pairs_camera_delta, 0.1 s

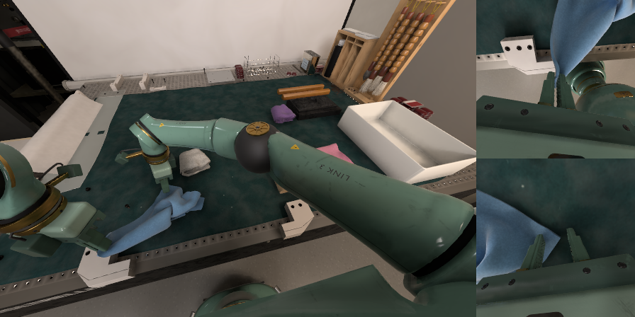R -253 88 541, -15 74 65, -53 -61 58, 39. L -280 174 322, 13 73 67, 99 -6 -13, 6. Base. Camera 1289, 0 -65 -76

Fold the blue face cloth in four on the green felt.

R: position x=+0 y=+3 z=+3 rotation rx=+0.0 ry=+0.0 rz=+0.0 | L: position x=+0 y=+0 z=+0 grip=+1 | base forward=+0 left=+0 turn_left=+0.0
